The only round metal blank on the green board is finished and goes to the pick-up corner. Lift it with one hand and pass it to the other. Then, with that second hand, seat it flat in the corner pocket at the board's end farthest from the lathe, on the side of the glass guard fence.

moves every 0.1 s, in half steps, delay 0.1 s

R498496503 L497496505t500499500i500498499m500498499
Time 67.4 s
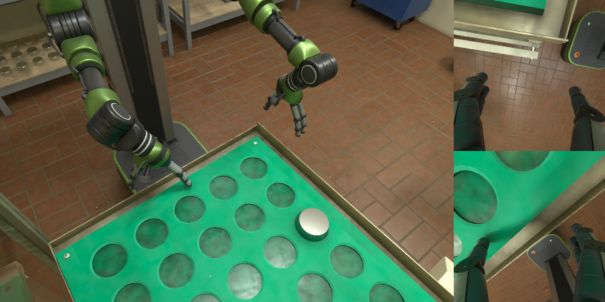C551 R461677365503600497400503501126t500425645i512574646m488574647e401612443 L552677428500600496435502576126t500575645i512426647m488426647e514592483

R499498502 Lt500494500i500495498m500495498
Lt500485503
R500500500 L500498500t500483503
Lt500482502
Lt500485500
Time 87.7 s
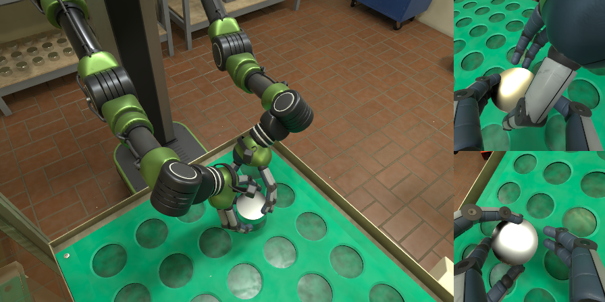C551 R518659334552585492466512407081t500431646i512529647m488529647e435622395 L516659341485570430406512533062t500521645i512446647m488437647e508632454

Rt500498500i500494500m500494500 L500496504
Ri500494500m500494500
Ri500494500m500494500
Ri500494500m500494500
Ri500494500m500494500 Li500516499m500530501
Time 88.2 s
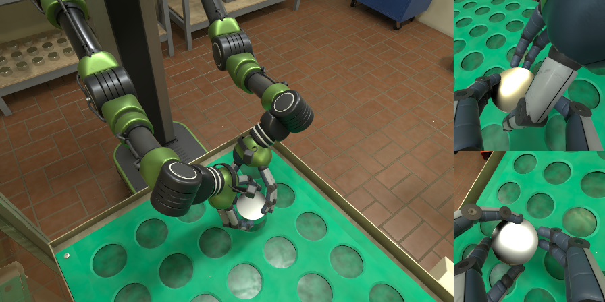C551 R518659333552585492466512407074t500429646i512521647m488520647e435622395 L516659341485570430406512533062t500521645i512446647m488437647e508632454

Ri500497500m500499500
Rt500513503i500491496m500491496
Rt500528505i500483493m500482492
Rt500539503i500476489m500475488
hold
Ri500475489m500474489
hold
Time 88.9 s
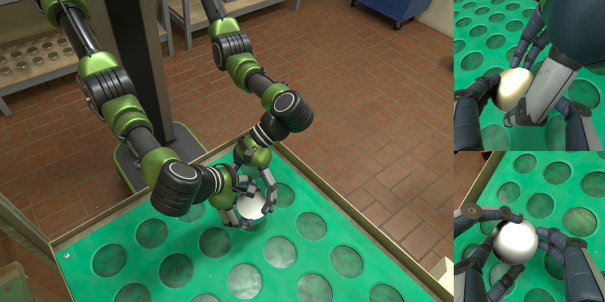C551 R518659334552585492466512407068t500434646i512518647m488518647e435622395 L516659341485570430406512533062t500521645i512446647m488437647e508632454

R499496506 L498496503t500488496i500508500m500515502
R499494506 L498494503t500501500i500500499m500500501
Lt500502500i500498500m500499500
R499492506 L500492504t500503500i500497500m500498500
L501492510t500503500i500496501m500497500
R497490505 L506488522t500512500i500492500m500493500
R489492503500504500500 L511484538t500528501i500485500m500493500
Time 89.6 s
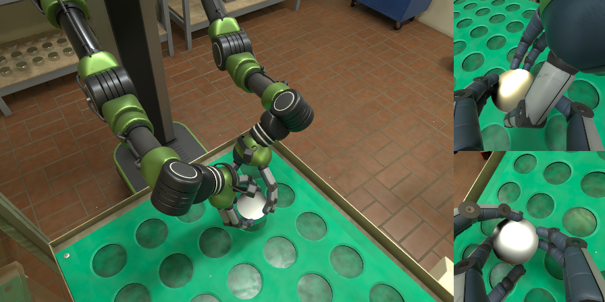C551 R518659334552585492466512407068t500434646i512519647m488519647e435622395 L516658341485570430406512533070t500525645i512443647m488433647e508632454

R477494501502510501500 L518478554t500539501i500486500
R455498498501518503500 L523474573500496500500t500536500
R435500493501526503500 L529470590500488500500t500523500i500497500
R415500488498534503500 L532472598500478500500t500512499
R402500486498540503500 L532478601500470500500t500505499
